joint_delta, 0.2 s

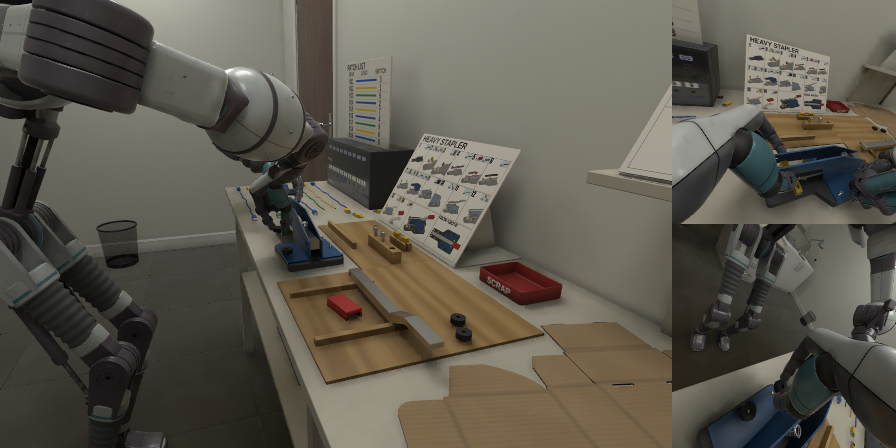R joints 107 59 -103 115 118 -58 -100, 534 -160 81, 18 18 -97, -71 70 0, 10, tips 22 37 153, 24 79 155, 9 55 83. L joints 84 54 -92 134 7 -53 128, 560 -3 103, 11 -69 -71, -99 -16 0, 17, tips 21 -32 153, 23 -84 154, 9 -55 93. Torso joints 469. Camera 534 -1143 385, 14 95 -30, 99 -14 0

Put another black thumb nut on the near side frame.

R501490489493501510494490t501505499i501496499m500500500 L501500500501501500500501t500500500i500500500m500500500
